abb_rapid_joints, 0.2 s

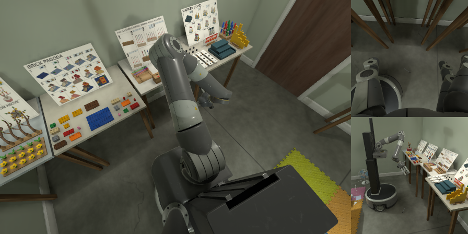R joints -1 62 -54 129 -40 -85 151, 472 -270 786, 56 11 -82, 18 -98 0, 152, tips 0 -92 176, 30 125 157, 0 90 178, -30 124 157. Torso joints 738. Base. Head -25 60. Camera 1 128 1591, 45 -21 -87, -42 -91 0
MoveAbsJ [-0.6,62.2,-54.3,128.7,-40.3,-85.2,151.5], vmax, fine, tool0;
g_MoveTo 152.3;
Set_thumb [0.0,-92.1,176.3];
Set_index [30.3,124.6,156.8];
Set_middle [0.0,90.2,178.3];
Set_ring [-30.3,124.3,157.1];
Set_torso [738.5];
Set_base [0.0,0.0,0.0];
Set_head [-25.0,59.9];

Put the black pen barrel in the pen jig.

MoveAbsJ [-0.9,61.8,-54.8,128.9,-40.8,-85.1,151.7], vmax, fine, tool0;
Set_thumb [0.0,-92.6,176.3];
Set_index [30.3,125.2,157.3];
Set_middle [0.0,90.9,178.5];
Set_ring [-30.3,124.4,157.0];
Set_torso [716.4];
Set_base [-0.3,0.0,0.0];
